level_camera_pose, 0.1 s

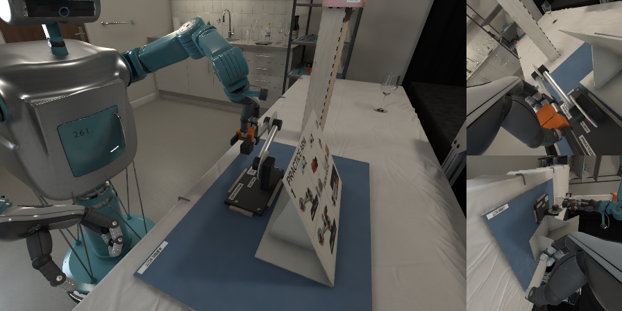R -217 347 223, 59 71 -38, 54 0 84, 55, tips 16 12 124, 21 82 125, 5 81 125. L 49 309 639, -1 100 -2, -41 -2 -91, 45, tips 15 -17 124, 21 -76 125, 4 -77 125. Base. Camera 558, 1 53 85, 100 -1 0
R446587306559571462554500584055t500500500i500500500m500500500 L512577410499600498459498409045t500500500i500500500m500500500 B500500500

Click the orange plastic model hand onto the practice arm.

Rt500499500m500501500 L512578410499600498459498409030t504461487i499525494m500513496
